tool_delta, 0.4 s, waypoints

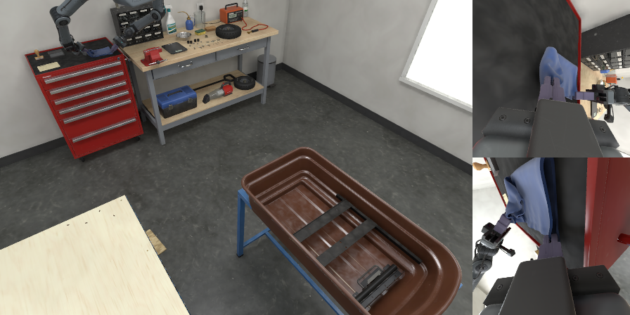R -1045 1066 2493, -67 56 -49, 45 83 33, 2. L -1218 1030 2399, 14 54 83, 65 -68 34, 4. Base. Camera 2049, 0 68 74, 100 0 0

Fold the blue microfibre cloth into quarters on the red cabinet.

R501498500500500500510 L500500500500500500496 B500500500
